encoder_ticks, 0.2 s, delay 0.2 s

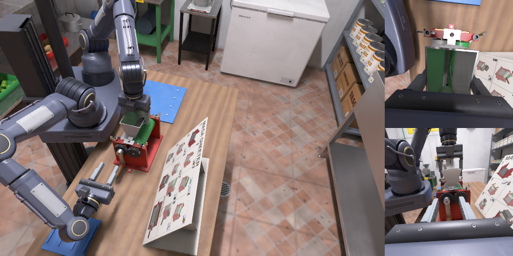R joints -63 -61 -121 87 5 105 50, 190 -445 161, 32 95 0, 95 -32 0, 45. L joints -53 57 19 80 -26 66 -28, 276 -233 194, 0 -1 -100, 95 -32 0, 83. Torso joints 548. Base. Camera 377 -960 933, 12 67 -73, 99 -9 8
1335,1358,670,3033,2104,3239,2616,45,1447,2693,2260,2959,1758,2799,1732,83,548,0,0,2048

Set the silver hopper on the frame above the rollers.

1334,1358,670,3033,2104,3239,2615,45,1446,2696,2258,2959,1756,2799,1734,77,549,0,0,2048
